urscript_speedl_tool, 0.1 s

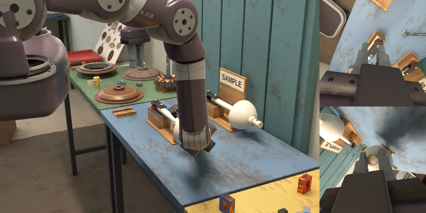R 106 482 1022, 15 47 87, -64 72 -28, 25. L -88 334 1331, 0 100 0, 70 1 72, 21. Camera 1368, -1 35 94, 100 2 0

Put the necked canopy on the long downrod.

speedl(in_tool([-0.015, -0.002, 0.020, 0.00, 0.00, 0.00]), a=5) # right
rq_move(255) # right
speedl(in_tool([0.000, 0.000, 0.000, 0.00, 0.00, 0.00]), a=5) # left
rq_move(198) # left
